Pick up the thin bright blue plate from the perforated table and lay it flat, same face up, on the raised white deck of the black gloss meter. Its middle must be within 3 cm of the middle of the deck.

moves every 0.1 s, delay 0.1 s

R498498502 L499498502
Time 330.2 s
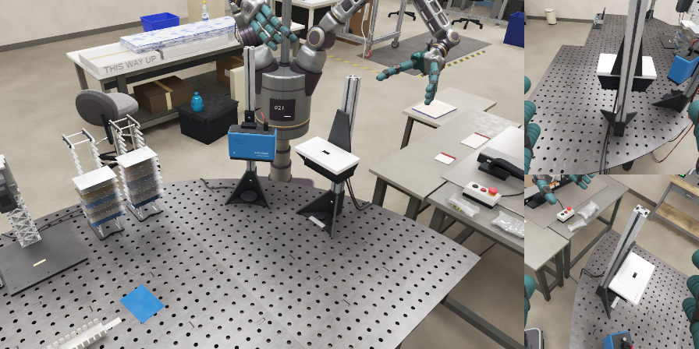C535 R524619673573555461470475408202t500381732i537616735m500616735r463616735e439545814 L658666661433538436430496571202t500620732i537383734m500383734r463383734e649565773

R494496501499501501500t500506500i500494500m500494500r500494500
R487493499498504504500t500511500i500489500m500489500r500489500
R477489498497507506500t500511500i500489500m500489500r500489500
R468485497496511508500t500509499i500489499m500489499r500489499
R462483496494514505500t500507499i500489499m500489499r500489499
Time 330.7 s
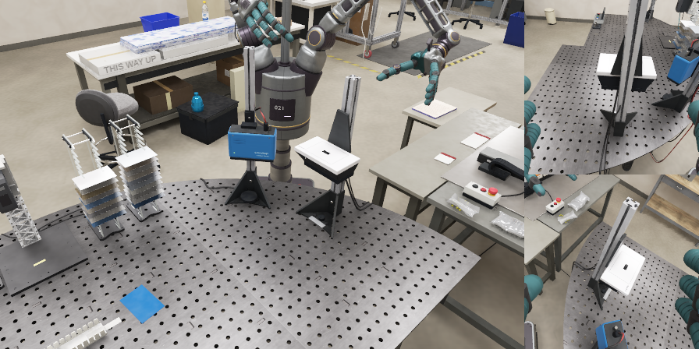C535 R518617671567558454465470411184t500392732i537605735m500605735r463605735e438545818 L658666661433538436430496571202t500620732i537383734m500383734r463383734e649565773

R461483496492515500500t500506500i500489500m500489500r500489500
R461484497492515496500t500507500i500488500m500488500r500488500
R461484497492516495500t500508500i500487500m500487500r500487500 L498498501
R461484497492516495500t500508500i500488500m500488500r500488500
R463484498491516495500t500509500i500488500m500488500r500488500
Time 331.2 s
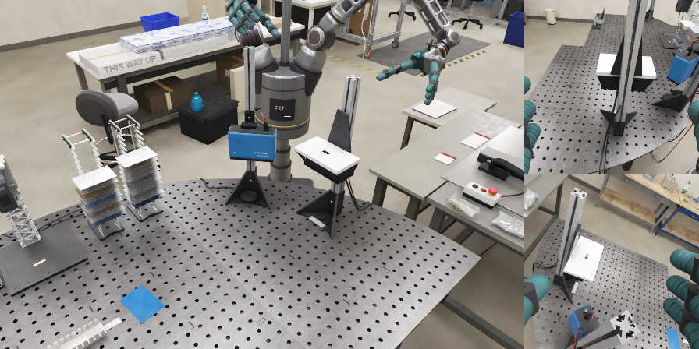C535 R498608667552549430441461429155t500402732i537586734m500586734r463586734e437548835 L658666661433538436430496571202t500620732i537383734m500383734r463383734e649565773

R463483498491516494500t500509499i500488500m500488500r500488500
R463483498492516494500t500510499i500488500m500488500r500488500
R462484497492516494500t500511500i500488500m500488500r500488500
R463484496491516495500t500511500i500488500m500488500r500488500
R463485496491517495500t500511500i500488500m500488500r500488500
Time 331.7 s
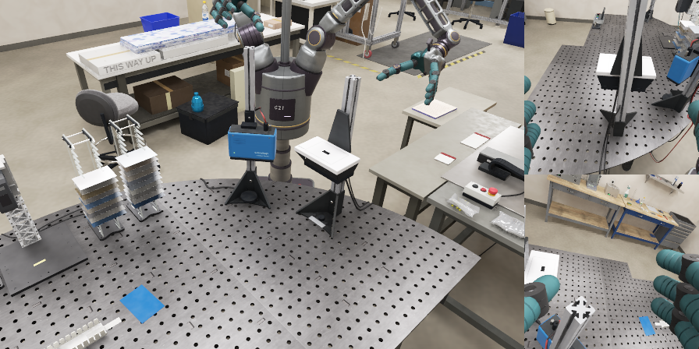C535 R478600663534532411420460455124t500416732i537568734m500568734r463568734e434553849 L658666661433538436430496571202t500620732i537383734m500383734r463383734e649565773

R463484497492517494500t500512500i500488500m500488500r500488500
R468486498493514495500t500512500i500488500m500488500r500488500
R476489499494510496500t500511500i500488500m500488500r500488500
R485493499496507498500t500512500i500488500m500488500r500488500
Rt500512500i500488500m500488500r500488500
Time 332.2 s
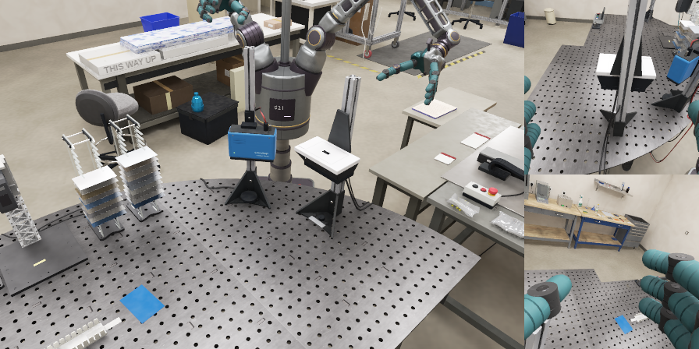C535 R462593661514518403409464480090t500432732i537550735m500550735r463550735e420561852 L658666661433538436430496571202t500620732i537383734m500383734r463383734e649565773

Rt500512500i500488500m500488500r500488500
Rt500512500i500488500m500488500r500488500
Rt500512500i500488500m500488500r500488500
Rt500512500i500488500m500488500r500488500
R497498502t500512500i500489500m500489500r500489500
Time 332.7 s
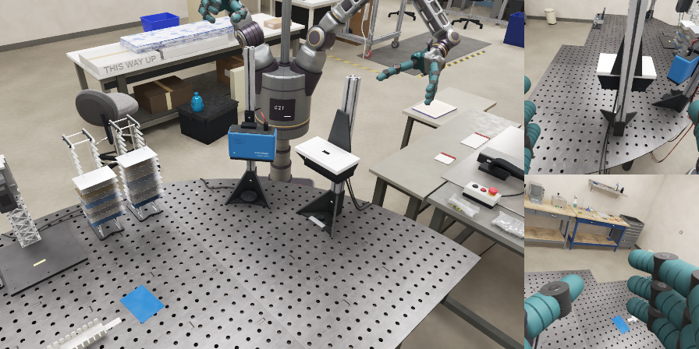C535 R461592660512517402408464482055t500449732i537532735m500532735r463532735e419562852 L658666661433538436430496571202t500620732i537383734m500383734r463383734e649565773

R496498503t500512500i500495500m500495500r500495500
R496497504t500512500i500496500m500496500r500496500
Rt500512500
Rt500512500i500499500m500499500r500499500
Rt500503499i500498499m500498499r500498499
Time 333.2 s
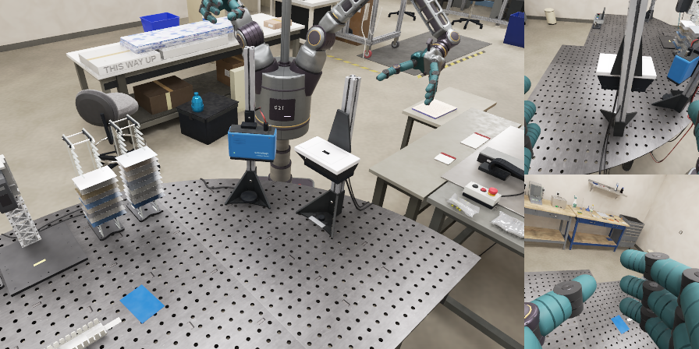C535 R461592661512517402408464482029t500466732i537523735m500523735r463523735e420562853 L658666661433538436430496571202t500620732i537383734m500383734r463383734e649565773

Rt500509496i500494498m500494498r500494498
Rt500504500i500501500m500501500r500501500
R497498501500501501500t500506499i500499500m500499500r500499500
R495498499500502502500t500510497i500496499m500496499r500496499
R492498497500502504500t500500501i500502501m500502501r500502501
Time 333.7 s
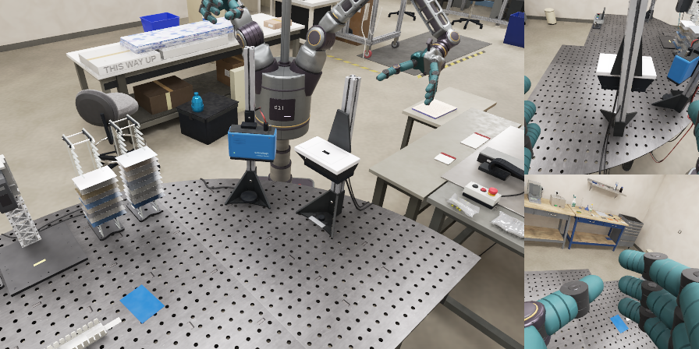C535 R460592661511517402409463483018t500475731i537521734m500521734r463521734e420562852 L658666661433538436430496571202t500620732i537383734m500383734r463383734e649565773

R489499495500503505500t500501500i500499500m500499500r500499500
R485499493500505507500t500495503i500504501m500504501r500504501
R482498491500506509500
R480498490500507510500
R478500489500508511500
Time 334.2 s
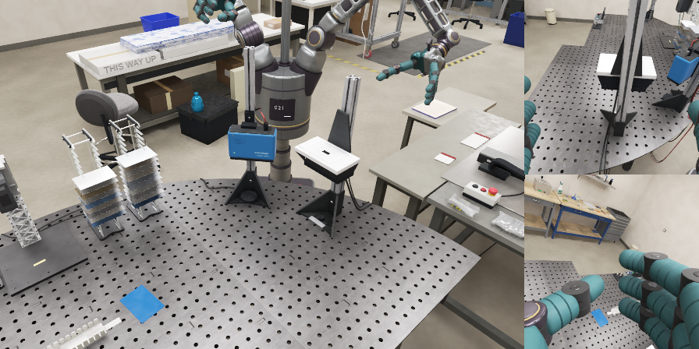C535 R453592656502518402413452490019t500475731i537522734m500522734r463522734e426557849 L658666661433538436430496571202t500620732i537383734m500383734r463383734e649565773

R476501488500509512500
R475501487501509513500
R473502487502510514500
R472503487503511515500
R471505487503511515500
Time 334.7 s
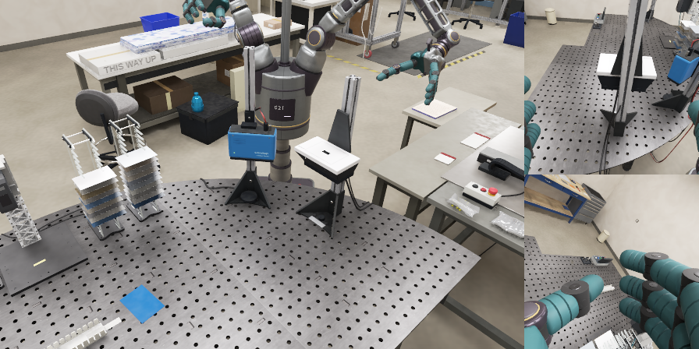C535 R440594648482518403426432501020t500474732i537523734m500523734r463523734e433551840 L658666661433538436430496571202t500620732i537383734m500383734r463383734e649565773

R470507487504510515500e513488468
R469509488504510515500e513489466
R469511490505511515500e510491464
R470511491505510515500e506494463
R469513492506510514500e504496463
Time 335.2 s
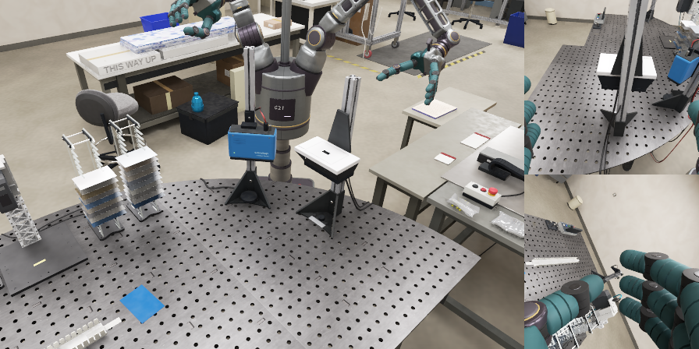C535 R424598641460518410449414506020t500474732i537523734m500523734r463523734e439545824 L658666661433538436430496571202t500620732i537383734m500383734r463383734e649565773

R469514493506510513500e502498463
R470515495507510512500e500500464
R471516497507509511500
R473516498507509510500
R474516499507508509500
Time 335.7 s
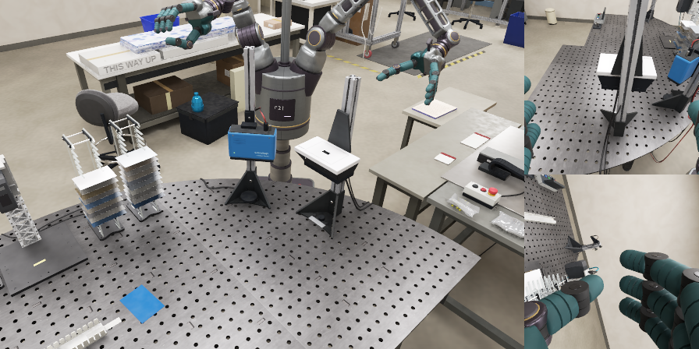C535 R408607637442517420470404501020t500474732i537523734m500523734r463523734e440544808 L658666661433538436430496571202t500620732i537383734m500383734r463383734e649565773

R476515501506507508500
R478515502506507507500e493505474
R480513503506506506500e491506476
R480512504505506505500
R483510503504505504500
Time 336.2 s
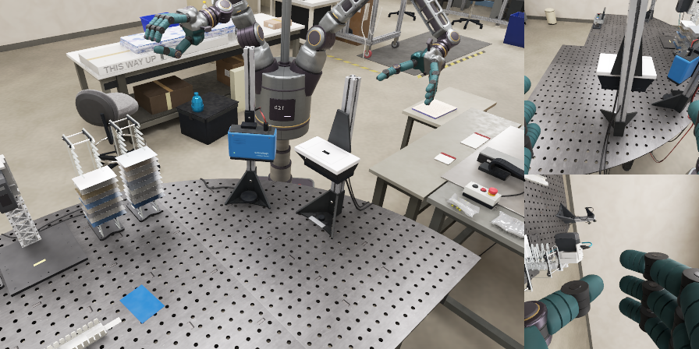C535 R397615637431517430483402492020t500474732i537523734m500523734r463523734e437546795 L658666661433538436430496571202t500620732i537383734m500383734r463383734e649565773

R489508503503504503500
R492505503503503502500
R494503503
hold
hold
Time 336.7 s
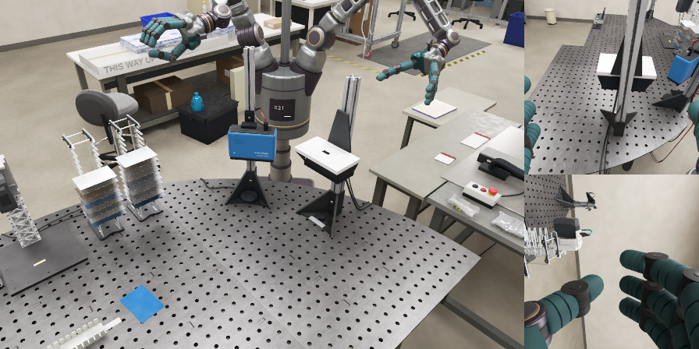C535 R392619637427518434487402488020t500474732i537523734m500523734r463523734e436548790 L658666661433538436430496571202t500620732i537383734m500383734r463383734e649565773

hold
hold
R498501501e496505496 L499500501
R498504501e496508496 L499504501e501507498
R498509502e498512496 L498508502e501511499
R499511502e500515497 L498511502e500514499
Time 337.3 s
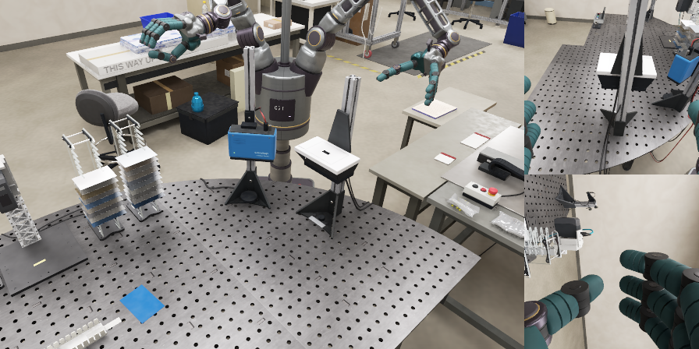C535 R392620637427518435487402488020t500474732i537523734m500523734r463523734e435549790 L658668661433538436430496571202t500620732i537383734m500383734r463383734e649566773

R499515502e500518497 L499514502e500518499
R499518502e499521496 L499517501e501521498
R499521502e498522495 L499521501e502523497
R498525502e498523493 L499524501e503524496
R498524501e498523493 L499523502e502523497
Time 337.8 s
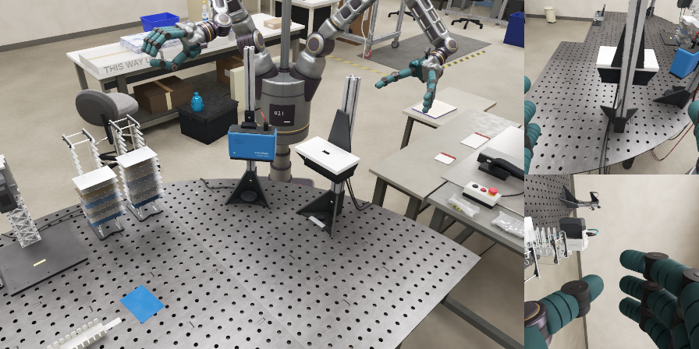C535 R392629638427518434487402488020t500474732i537523734m500523734r463523734e435558790 L658677661433538436430496571202t500620732i537383734m500383734r463383734e649575773

R499521501e499522495 L498520502e501522499
R499518502e500522497 L498517502e500521499
R498518503500500500500e500522497 L499517502e500522499
R498519502e499522497 L499518502e501522499
R499519501e499522497 L499518501e501522499
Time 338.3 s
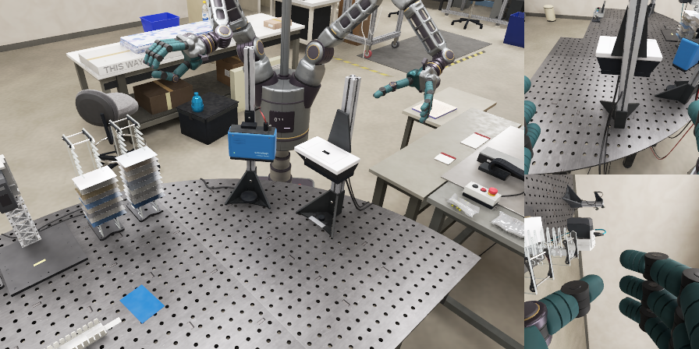C535 R392641638426517435487402488020t500474732i537523734m500523734r463523734e435569789 L658689661433537436430496571202t500620732i537383734m500383734r463383734e649587772

R499520501e499522496 L499519501e501522498
R499519502e499522497 L499519501e500522498
R499520502e499522497 L498520501e501522498
R499520502e499522497 L498519502e501522499
R498520502e500522497 L499518502e500522499
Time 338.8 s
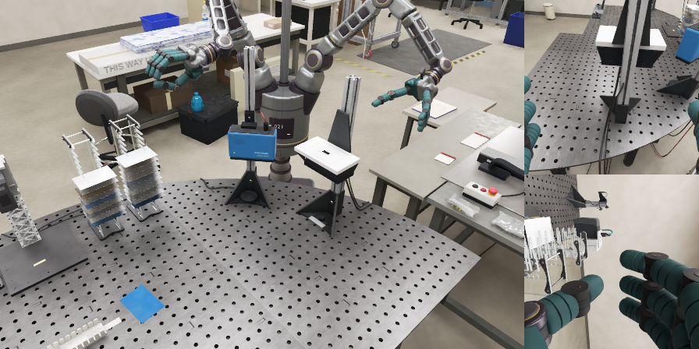C535 R392652637427517434487402488020t500474732i537523734m500523734r463523734e435580789 L658700661433538436430496571202t500620732i537383734m500383734r463383734e649598772

R498520502e499523497 L499519502e500522499
R499520502e499523497 L499519501e501523498
R499519501e499522497 L499519501e501522499
R498519501e500522497 L499518501e500522499
R498520502e499523497 L499519502e500522498
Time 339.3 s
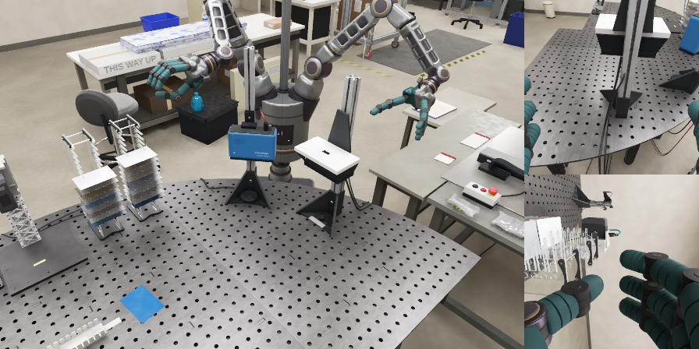C535 R392664637427517434487402488020t500474732i537523734m500523734r463523734e435592789 L658711661433538436430496571202t500620732i537383734m500383734r463383734e649609772

R499520502e499523497 L499519502e500522499
R499520502e499522496 L499520501e501523499
R499520502e500522496 L499519501e501522499
R499521501e499522496 L499520501e501522498
R499519501e499522497 L499518501e500521499
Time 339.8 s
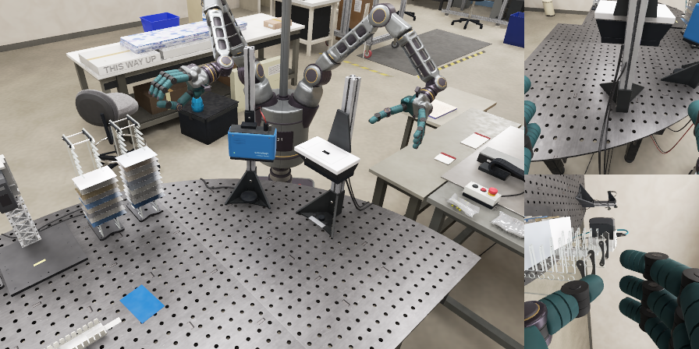C535 R392675638426517435487402488020t500474732i537523734m500523734r463523734e435603789 L658723661433538436430496571202t500620732i537383734m500383734r463383734e649620772

R498519502e499522497 L498518501e500522499
R498520502e500522497 L499518502e500522499
R498520502e500522497 L499519502e500522499
R499520501e499522497 L499520501e501523498
R499519501e499522497 L499519501e501522498
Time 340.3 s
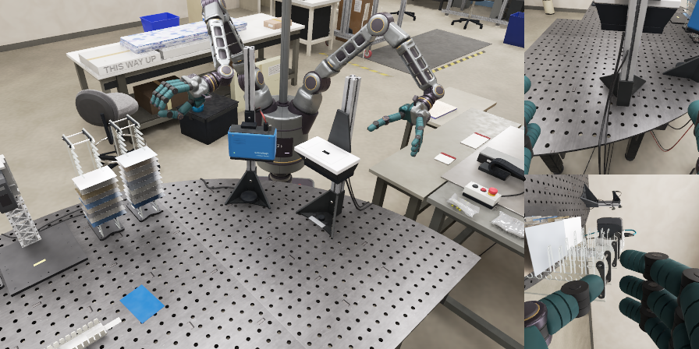C535 R392686638427517434487402488020t500474732i537523734m500523734r463523734e435614789 L658734661433538436430496571202t500620732i537383734m500383734r463383734e649631772

R499519501e499522497 L499518501e501522499
R499519502e499522497 L499518501e500522499
R499520502e499522497 L499520502e500522498
R499520502e499522497 L499519502e501522499
R499519501e500522497 L499517501e500521500
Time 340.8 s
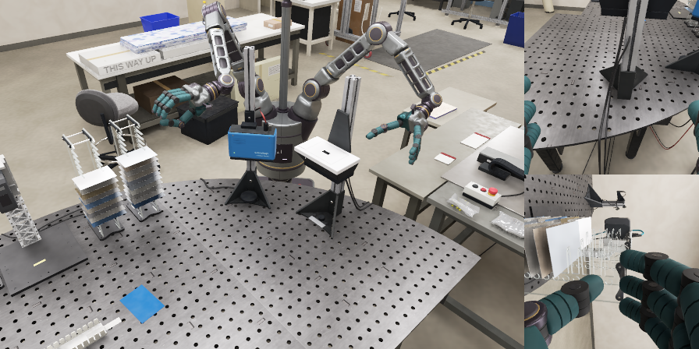C535 R392697638427517434487402488020t500474732i537523734m500523734r463523734e435625789 L658745661433538436430496571202t500620732i537383734m500383734r463383734e649642772

R499516502e500521499 L499515501e499521500
R498513502e500520500 L499512501e498519500
R499508502e500514499 L499508501e499514500
R498504501e500508498 L499504502e500508499
R499501501
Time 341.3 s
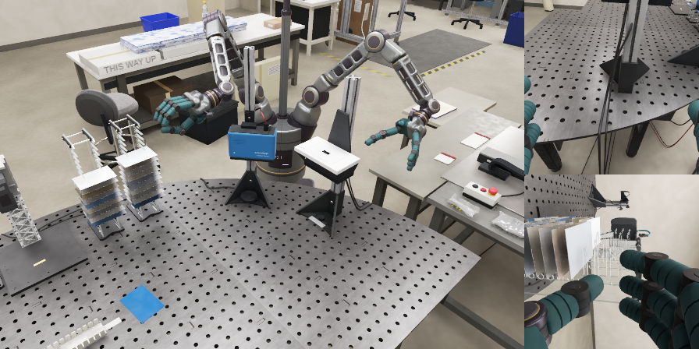C535 R392706638427517434487402488020t500474732i537523734m500523734r463523734e435635790 L658753661433538436430496571202t500620732i537383734m500383734r463383734e649652773

hold
hold
hold
R497510499499500502500
R495521496497500504500
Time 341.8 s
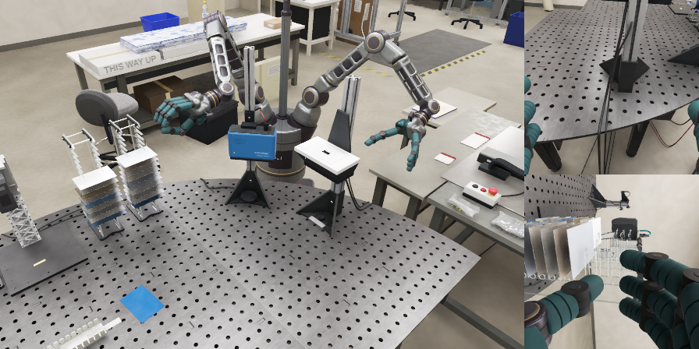C535 R392706637426517434487401489020t500474732i537523734m500523734r463523734e435635790 L658754661433537436430496571202t500620732i537383734m500383734r463383734e649652773

R493534491495500505500
R493540490494500506500 L498498500
R493542490494500507500
R493539490494500507500
R490528490496500505500
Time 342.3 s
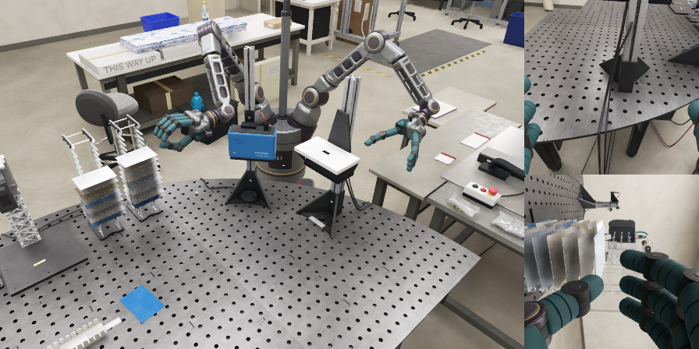C535 R389724632425504433497400497020t500474732i537523734m500523734r463523734e429643771 L658754661433538436430496571202t500620732i537383734m500383734r463383734e649652773

R487515489
R486505491
R487501492
R488499492
R488499492
